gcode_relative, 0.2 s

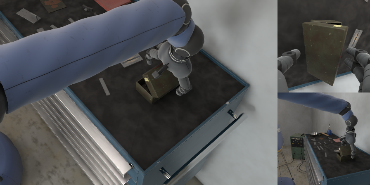R 749 -643 90, 21 31 -93, 1 95 32, 114, tips 0 -71 177, 15 66 178, -15 66 178. Camera 254 -1016 826, 42 41 -81, 75 -66 5

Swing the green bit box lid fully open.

G91 G1 X-0.2 Y-4.6 Z-1.7 A-6.9 B-0.1 C0.0 S112.4
